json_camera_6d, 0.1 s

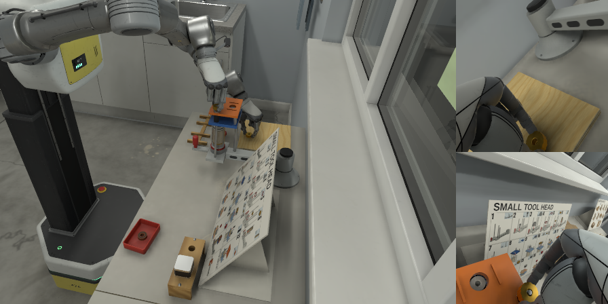R -35 -152 1052, -5 78 62, 37 59 -72, 11, tips 15 31 134, 16 69 135, 7 48 67, -11 46 60. L 91 -79 1397, -5 79 61, -86 -35 38, 12, tips 15 -31 134, 16 -68 135, 7 -49 67, -11 -47 60. Base. Camera 816, 5 -79 -61
{"right": {"position": [-0.035, -0.152, 1.052], "rotation": [0.926, -0.198, 0.322, 0.374, 0.590, -0.715], "gripper": 0.011, "thumb": [0.015, 0.031, 0.134], "index": [0.016, 0.069, 0.135], "middle": [0.007, 0.048, 0.067], "ring": [-0.011, 0.046, 0.060]}, "left": {"position": [0.091, -0.079, 1.397], "rotation": [-0.511, 0.502, -0.698, -0.858, -0.348, 0.378], "gripper": 0.012, "thumb": [0.015, -0.031, 0.134], "index": [0.016, -0.068, 0.135], "middle": [0.007, -0.049, 0.067], "ring": [-0.011, -0.047, 0.060]}, "base": [0.000, 0.000, 0.000]}

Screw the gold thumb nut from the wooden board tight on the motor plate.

{"right": {"position": [-0.036, -0.152, 1.052], "rotation": [0.942, -0.165, 0.292, 0.331, 0.593, -0.734], "gripper": 0.012, "thumb": [0.015, 0.030, 0.134], "index": [0.017, 0.069, 0.135], "middle": [0.007, 0.048, 0.067], "ring": [-0.011, 0.045, 0.061]}, "left": {"position": [0.091, -0.079, 1.397], "rotation": [-0.511, 0.502, -0.698, -0.858, -0.349, 0.377], "gripper": 0.000, "thumb": [0.018, -0.046, 0.130], "index": [0.019, -0.054, 0.131], "middle": [0.007, -0.048, 0.068], "ring": [-0.011, -0.047, 0.060]}, "base": [0.000, 0.000, 0.001]}
